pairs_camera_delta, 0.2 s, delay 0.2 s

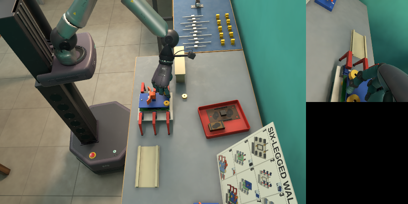R 61 -43 1076, 11 57 81, -37 78 -50, 7, tips -1 30 124, 31 61 126, 6 44 71, -10 41 63, -21 40 57. Base. Camera 972, -12 -57 -81

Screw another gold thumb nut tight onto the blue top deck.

position x=+0 y=+0 z=+0 grip=-7 thumb thumb_x=+13 thumb_y=+11 thumb_z=+0 index index_x=-7 index_y=-13 index_z=-3 middle middle_x=+0 middle_y=+0 middle_z=+1 ring ring_x=+0 ring_y=+0 ring_z=+1 little little_x=+0 little_y=+0 little_z=+1 | base forward=+0 left=+0 turn_left=+0.0
